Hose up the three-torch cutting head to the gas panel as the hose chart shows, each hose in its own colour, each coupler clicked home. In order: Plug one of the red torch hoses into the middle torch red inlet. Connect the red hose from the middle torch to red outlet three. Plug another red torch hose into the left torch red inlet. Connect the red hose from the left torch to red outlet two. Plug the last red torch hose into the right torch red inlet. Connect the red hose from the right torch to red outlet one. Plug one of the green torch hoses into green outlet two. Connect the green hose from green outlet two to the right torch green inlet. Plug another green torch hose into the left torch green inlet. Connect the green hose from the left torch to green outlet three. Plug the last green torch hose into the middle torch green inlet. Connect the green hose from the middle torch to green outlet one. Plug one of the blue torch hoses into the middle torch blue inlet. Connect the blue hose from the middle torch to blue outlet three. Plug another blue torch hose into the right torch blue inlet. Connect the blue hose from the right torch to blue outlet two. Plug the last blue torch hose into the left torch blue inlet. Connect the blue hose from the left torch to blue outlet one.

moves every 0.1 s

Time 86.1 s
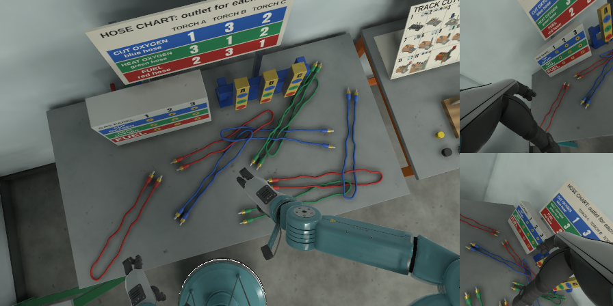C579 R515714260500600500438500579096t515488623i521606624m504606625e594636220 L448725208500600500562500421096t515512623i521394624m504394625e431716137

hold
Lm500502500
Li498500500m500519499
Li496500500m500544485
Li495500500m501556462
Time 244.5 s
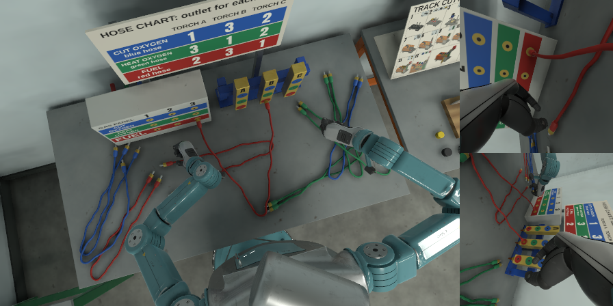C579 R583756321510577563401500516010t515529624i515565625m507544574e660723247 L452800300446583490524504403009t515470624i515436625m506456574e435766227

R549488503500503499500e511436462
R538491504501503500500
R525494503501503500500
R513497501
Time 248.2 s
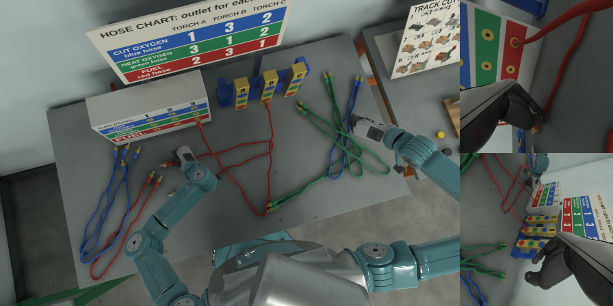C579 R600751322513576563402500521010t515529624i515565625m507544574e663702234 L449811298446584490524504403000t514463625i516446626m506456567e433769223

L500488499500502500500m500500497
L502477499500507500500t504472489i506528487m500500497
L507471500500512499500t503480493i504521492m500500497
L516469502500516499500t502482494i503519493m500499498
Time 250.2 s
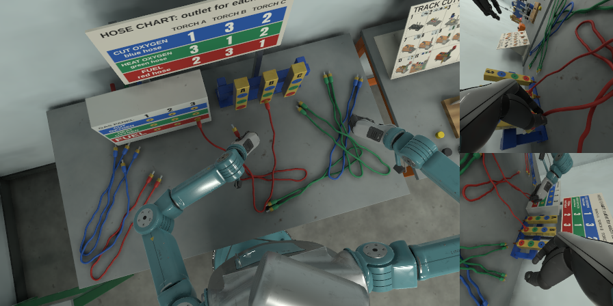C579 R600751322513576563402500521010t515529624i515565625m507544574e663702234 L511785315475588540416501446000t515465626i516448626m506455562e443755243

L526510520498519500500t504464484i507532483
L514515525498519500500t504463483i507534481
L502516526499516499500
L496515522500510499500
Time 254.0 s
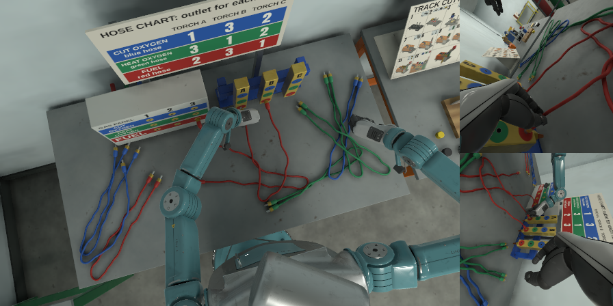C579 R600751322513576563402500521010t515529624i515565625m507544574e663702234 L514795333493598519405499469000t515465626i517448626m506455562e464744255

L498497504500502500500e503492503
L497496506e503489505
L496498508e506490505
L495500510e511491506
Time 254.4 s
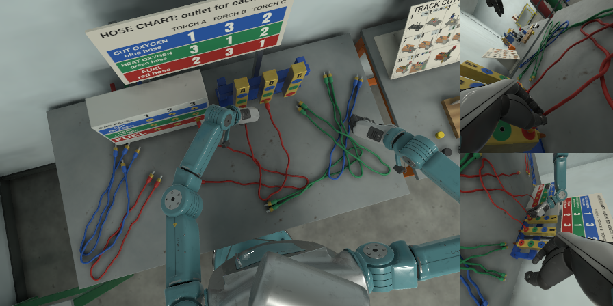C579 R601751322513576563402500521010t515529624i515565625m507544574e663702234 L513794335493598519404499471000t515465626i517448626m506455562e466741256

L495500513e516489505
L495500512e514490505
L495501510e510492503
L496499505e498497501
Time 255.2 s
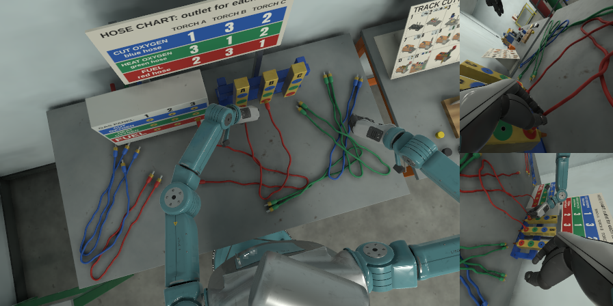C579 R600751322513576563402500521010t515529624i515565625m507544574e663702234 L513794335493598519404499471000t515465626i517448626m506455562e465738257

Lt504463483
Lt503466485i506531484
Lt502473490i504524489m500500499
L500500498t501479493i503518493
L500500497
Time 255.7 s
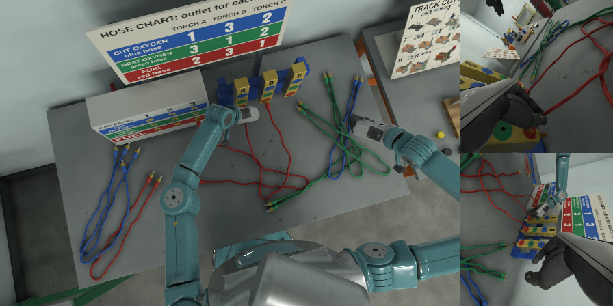C579 R600751322513576563402500521010t515529624i515565625m507544574e663702234 L513794335493598520404499471000t515465626i517448626m507455562e464738257

Lm500500501
Lt502476491i504522490
Lt503473490i505525489
Lt503470488i506528487
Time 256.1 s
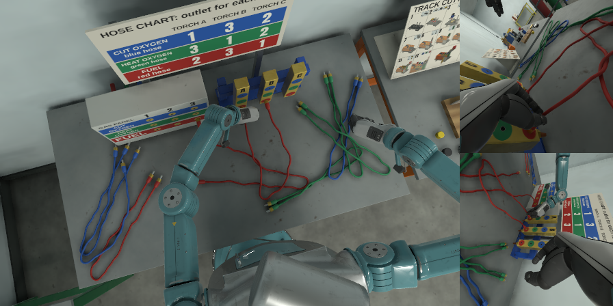C579 R600751322513576563402500521010t515529624i515565625m507544574e663702234 L513794335493598520404499471000t515465626i516447626m506455562e464738257

Lt503467486i506531484
Lt503470488i505527487m500500501
L500500500t501484494i502510496m500501505
Lt500500498i499492500m500502510
L500500500t500506499i499488500m500500508
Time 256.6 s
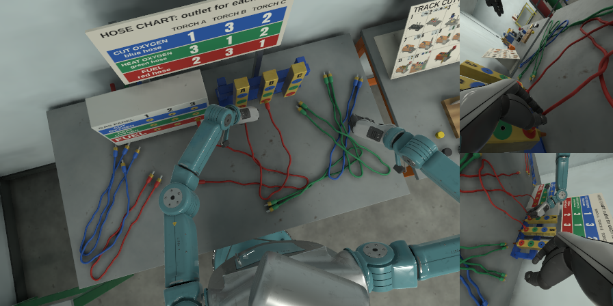C579 R600751322513576563402500521010t515529624i515565625m507544574e663702234 L513794335493598520404499471000t515464625i516445626m507456567e464738257

Lt500508499i499489499m500500506
Lt500508500i499492499
Lt500503500i499498500
Lm500500501
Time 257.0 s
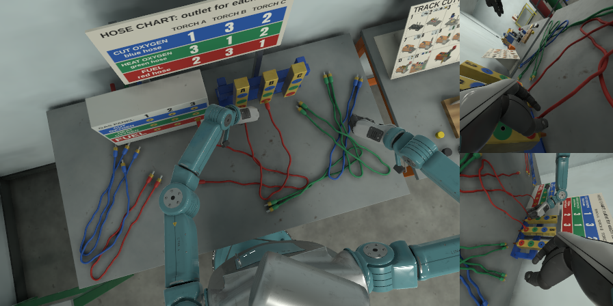C579 R600751322513576563402500521010t515529624i515565625m507544574e663702234 L513794335493598520404499471012t515472624i515435625m507456573e464738257

Lt500499500i500501500m500500501
L500499500
L501494499
L501488497500499500500
L496480488500495500500
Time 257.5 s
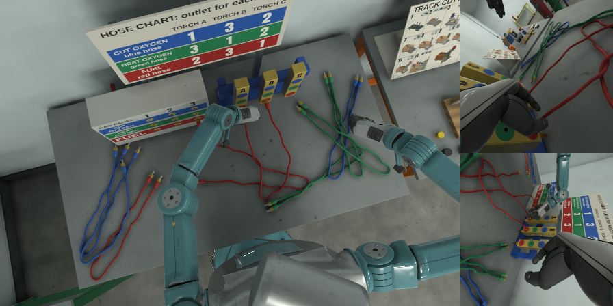C579 R600751322513576563402500521010t515529624i515565625m507544574e663702234 L513791335493598520404499471010t515471624i515436625m507456574e463738257

L489476477500490500500
L482483466500483500500
L479494459500477500500
L476501453500473500500
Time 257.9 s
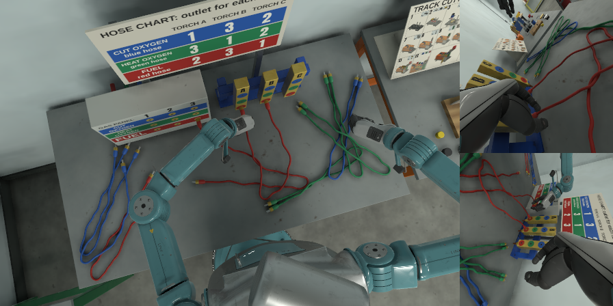C579 R600751322513576563402500521010t515529624i515565625m507544574e663702234 L507785324488598519411498454010t515471624i515436625m507456574e442735251

L472505448501470500500
L470509445503469503500
L470512445507469507500
L472513446508468510500
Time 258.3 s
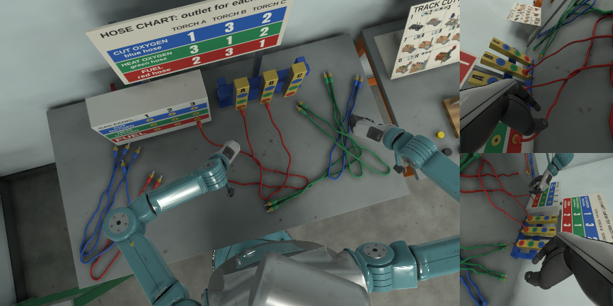C579 R600751322513576563402500521010t515529624i515565625m507544574e663702234 L493788299475596516443500418010t515471624i515436625m507456574e426739239

L474515448508468512500
L479518457507468513500
L486523469505469514500e529526511
L494522482503474512500
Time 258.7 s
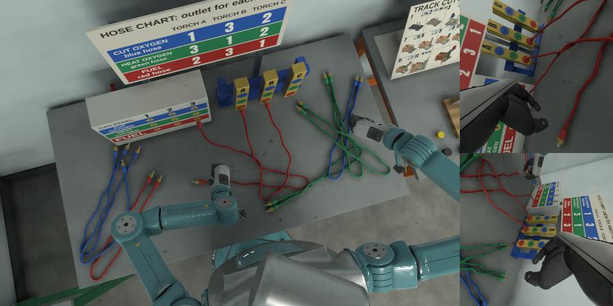C579 R600751322513576563402500521010t515529624i515565625m507544574e663702234 L483795281454588510485504401010t515471624i515436625m507456574e430749237

L500518493501482509500
L502511499500490506500
L501505500
hold
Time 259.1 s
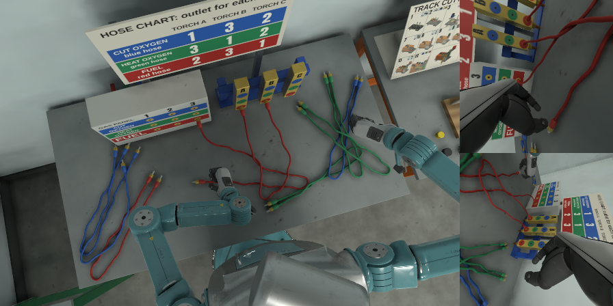C579 R600751322513576563402500521010t515529624i515565625m507544574e663702234 L483800279445584503502505400010t515471624i515436625m507456574e438754240

hold
L496509501
L492518502
L492524502
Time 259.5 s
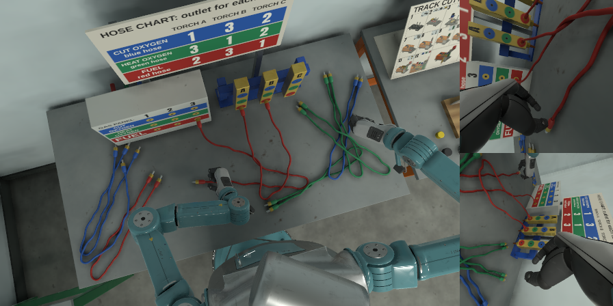C579 R601751322513576563402500521010t515529624i515565625m507544574e663702234 L482802279445583503502504400010t515471624i515436625m507456574e437755239

L496524501
L498519501
L499512501
L499506501
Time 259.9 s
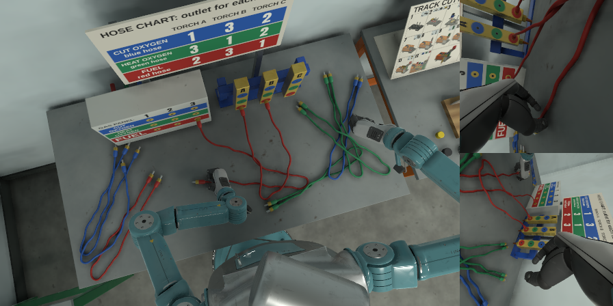C579 R600751322513576563402500521010t515529624i515565625m507544574e663702234 L480811280445583502502504400010t515471624i515436625m507456574e437758237

Le499498501
hold
L499502500t502498500i500502500
Lt502496500i500504500
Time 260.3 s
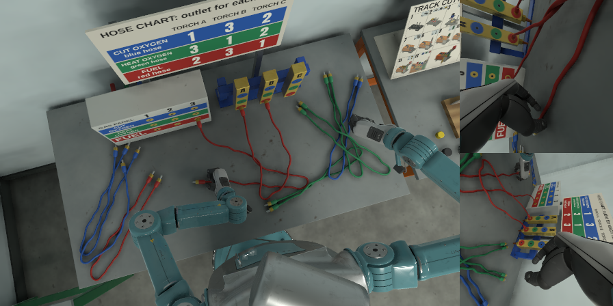C579 R601751322513576563402500521010t515529624i515565625m507544574e663702234 L480811280445583502502504400010t513471624i515436625m507456574e437758237

hold
Lt502495500i500504500
Lt502495500i500505500
Lt502495500
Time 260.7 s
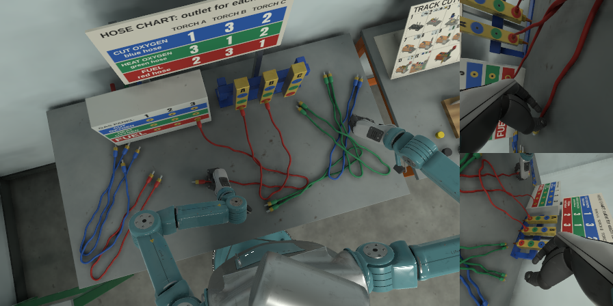C579 R600751322513576563402500521010t515529624i515565625m507544574e663702234 L480811280445583503502504400004t513467624i515440626m507456574e437758237

Lt502495500i501506500
Lt502495500i501506500
Lt502495500i501507499
Lt501495500i501508499
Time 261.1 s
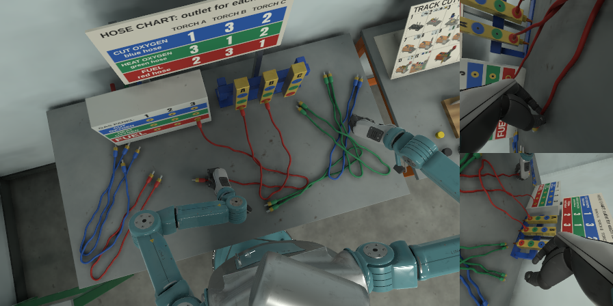C579 R601751322513576563402500521010t515529624i515565625m507544574e663702234 L480811280445583503502505400000t514463625i516443627m507456574e437758237

Lt501494500i501509498
Li501507499
Lt503486495i503517494m500500499
Lt504474489i505528488m500500497
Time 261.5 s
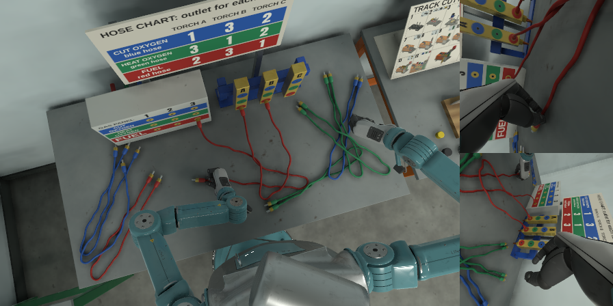C579 R601751322513576563402500521010t515529624i515565625m507544574e663702234 L480811280445583503502505400000t514462626i516444627m507456574e437758237

Lt505465482i507536481
Lt505464483m500500497
Lm500500497
Lm500500497
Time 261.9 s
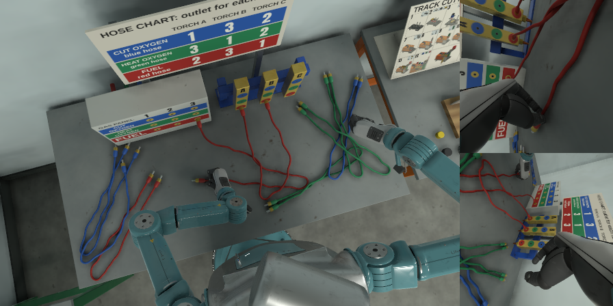C579 R601751322513576563402500521010t515529624i515565625m507544574e663702234 L480811280445583503502505400000t514462625i516445627m507456570e437758237

L500500500m500500497
Lm500500497
Lm500500497
Lm500500497
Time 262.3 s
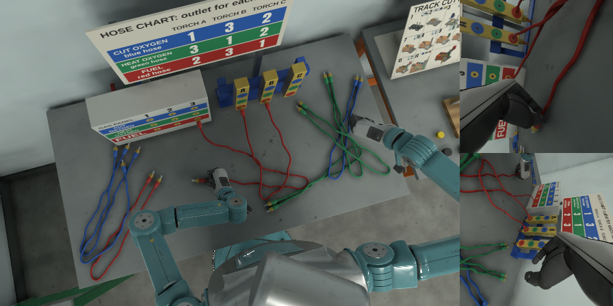C579 R600751322513576563402500521010t515529624i515565625m507544574e663702234 L480811280445583503502504400000t514462625i516445627m507456566e437758237

Lt504467484i506533483
Lt503480491i503520491m500500502
Lt501499497i500500498m500501507
L500501500t500508499i498491499m500502508
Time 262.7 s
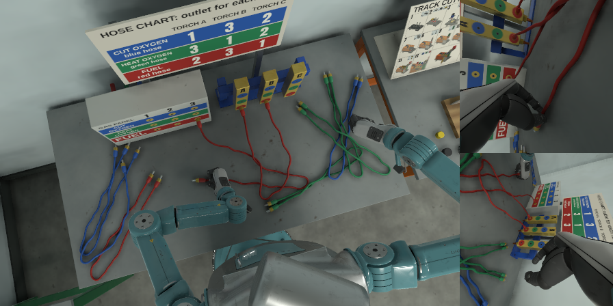C579 R600751322513576563402500521010t515529624i515565625m507544574e663702234 L480811280445583503502505400000t516463624i518444626m507457569e437757237

Lt499509500i497489499m500500506
Lt500510501i497490499m500499504
Li498495499
Lt501505500i499500500
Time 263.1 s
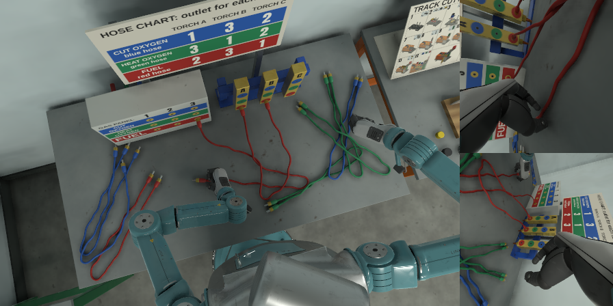C579 R600751322513576563402500521010t515529624i515565625m507544574e663702234 L480811280445583503502504400011t514471624i515434625m507456574e437758237

L500498500
L501493498
L503485497t500499500i500501500
L507476498t500498500i500501500
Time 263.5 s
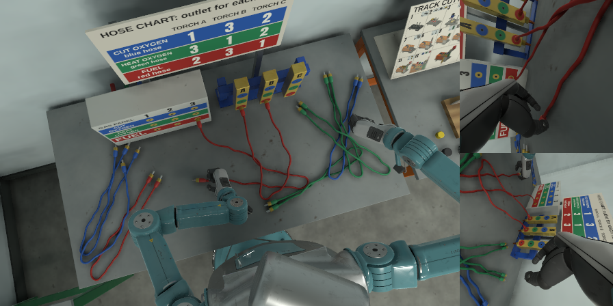C579 R600751322513576563402500521010t515529624i515565625m507544574e663702234 L481808280445584503502504400013t515474624i515435625m507456574e437757238

L509473499t500497500
L507478500
L504488500
L501495500
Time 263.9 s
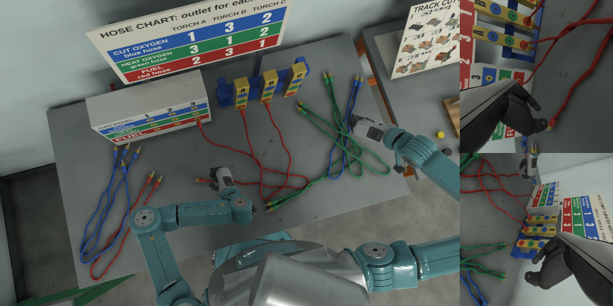C579 R600751322513576563402500521010t515529624i515565625m507544574e663702234 L484799279445584503502504400010t515471624i515435625m507456574e439755240

hold
hold
hold
L495510501500501500500
L491520502500502500500e491501493
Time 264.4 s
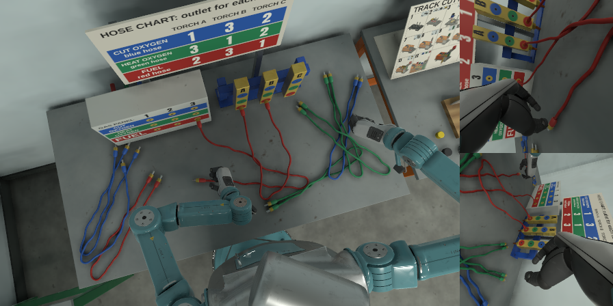C579 R601751322513576563402500521010t515529624i515565625m507544574e663702234 L483800280445583503501504400010t515471624i515435625m507456574e438755240

L491526501500503500500e492503492
L495526501500503500500e495505493
L497521500
L499513500
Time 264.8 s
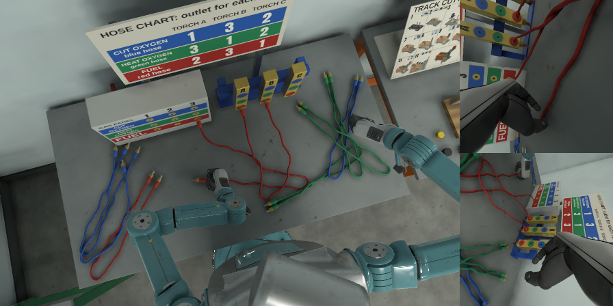C579 R600751322513576563402500521010t515529624i515565625m507544574e663702234 L480810280445583505498504400010t515471624i515435625m507456574e436757237

L500507500
hold
hold
Lt503499501i501503500
Lt503497501i501505500
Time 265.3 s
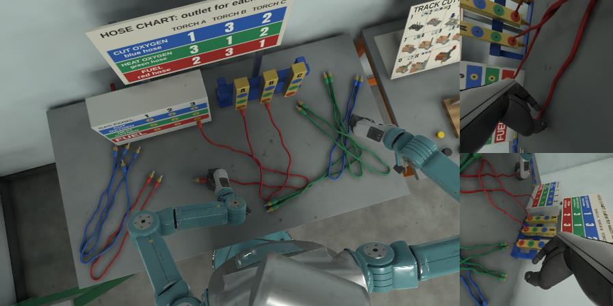C579 R601751322513576563402500521010t515529624i515565625m507544574e663702234 L480811280445583505498504400010t513470624i515436625m507456574e436757237

hold
Lt502494500i500506500
Lt503493500i501506500
Lt503493500i501506500
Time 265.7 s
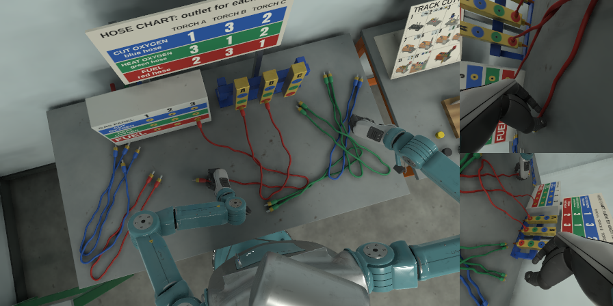C579 R601751322513576563402500521010t515529624i515565625m507544574e663702234 L481811280445583505498505400004t513467625i515440626m507456574e436757237

Lt502494500i501508500
Lt502494500i501508499
Lt502493499i502509498
Lt502492499i502509497
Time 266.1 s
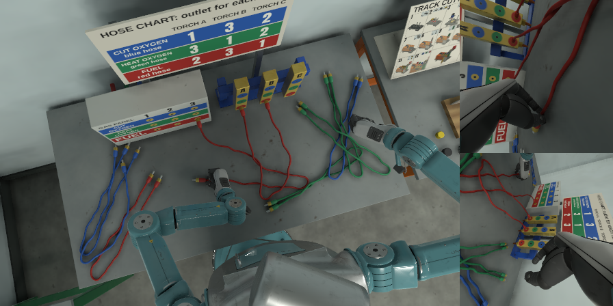C579 R601751322513576563402500521010t515529624i515565625m507544574e663702234 L481811280445583505498505400000t513463625i516444627m507456574e436757237

Lt502491497i501510497
Lt503480492i503522491m500500497
Lt505470486i506533485
Lt505466483i506536481m500500497
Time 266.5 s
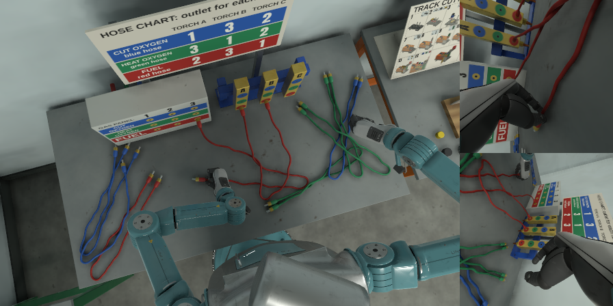C579 R600751322513576563402500521010t515529624i515565625m507544574e663702234 L480810281445583506498506400000t516462625i520444627m507456572e436757237

L501506497498501499500m500500497
Lm500500497
Lm500500497
Lm500500497
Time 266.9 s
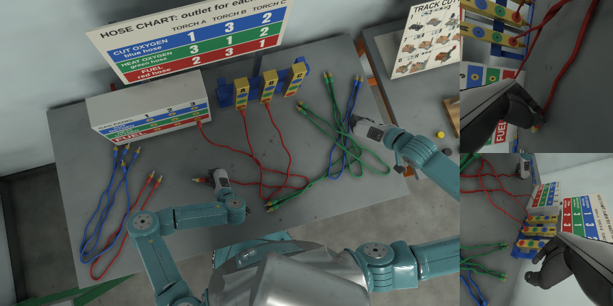C579 R601751322513576563402500521010t515529624i515565625m507544574e663702234 L480811280445584505497505400000t514462625i516445627m507456569e436757237

Lm500500497
Lm500500497
Lm500500497e500509493
L500504499m500500497e501522483
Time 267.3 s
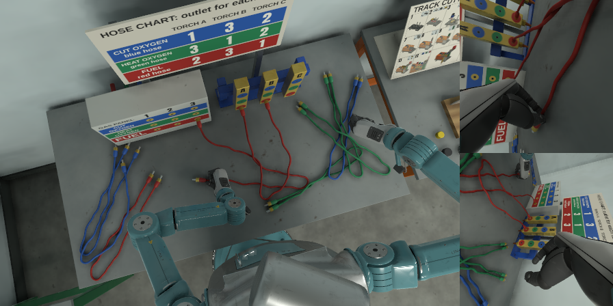C579 R601751322513576563402500521010t515529624i515565625m507544574e663702234 L480811280445584505497505400000t514462625i516445627m507456565e436758236

Lm500499498e503530475
Lm500499498e506532472
Le509531470
Le512530470
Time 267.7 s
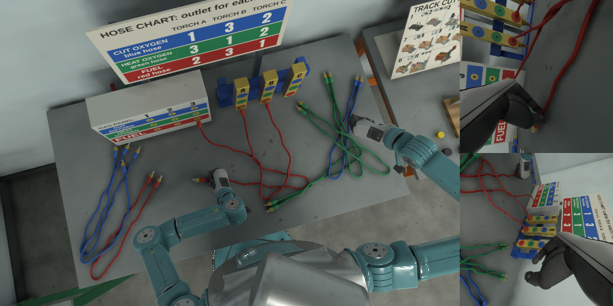C579 R600751322513576563402500521010t515529624i515565625m507544574e663702234 L480811280445584505498504400000t514462625i516445627m507455563e439770225

Le515529470
Le518528470
Le521526469
Le524524469
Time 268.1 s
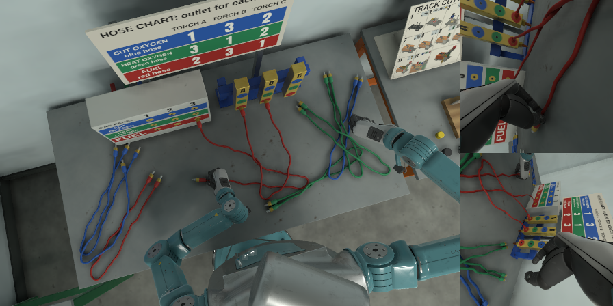C579 R600751322513576563402500521010t515529624i515565625m507544574e663702234 L480811280445584505498505400000t514462625i516445627m507455562e446782214

Le527522470
L499502499e521515478
L499499499
L499493499500503500500
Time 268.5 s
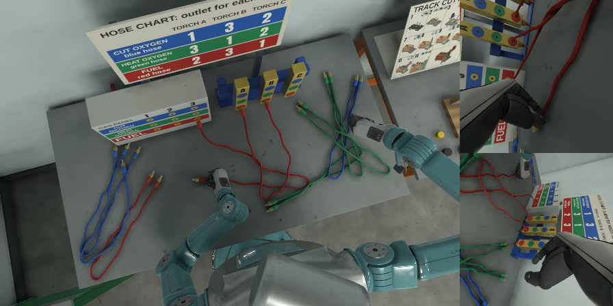C579 R600751322513576563402500521010t515529624i515565625m507544574e663702234 L480811280445584505497504400000t514462625i516445627m507455562e454788206

L499485499500508500500t505466484i506534482
L496479501499513500500t504473489i505527488
L492477505499517499500t503481493i503520492m500500499
L489480509499518499500t503482494i503519493
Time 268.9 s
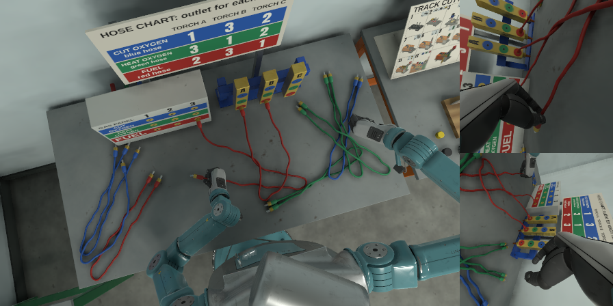C579 R601751322513576563402500521010t515529624i515565625m507544574e663702234 L478802282448584515477503403000t514462625i516444627m507455562e447785206

L487483511499519500500t503479493i504522492
L486485513499519500500t503476491i504525490m500500501
L484488513499519500500t503472488i504528487
L482490514499519500500t505468486i506530485
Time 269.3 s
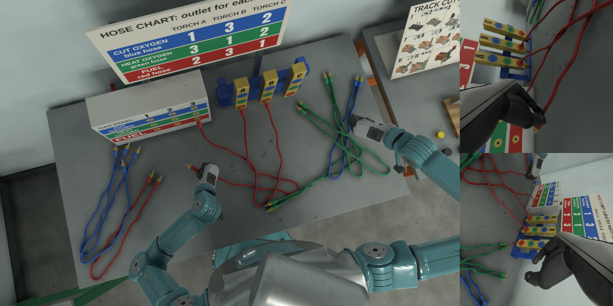C579 R600751322513576563402500521010t515529624i515565625m507544574e663702234 L472796288454584528451502413000t514463625i516445626m507455563e435779206

L481491515500519499500t505466484i507533483
L482492517499519499500t505464483i507535482
L483492519499519500500
L483493520499519500500
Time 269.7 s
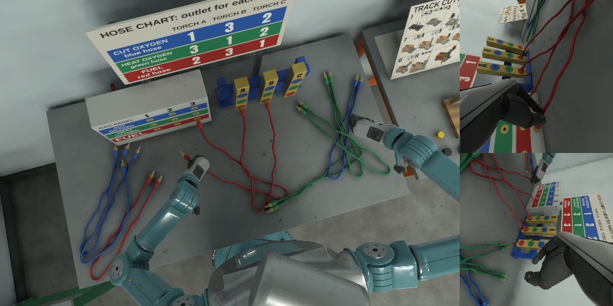C579 R600751322513576563402500521010t515529624i515565625m507544574e663702234 L466793294462585537431501427000t514462625i516445627m507455563e423769206

L484494520499519500500
L485496520499519500500
L486498521499519499500
L488501521499518499500t505465483
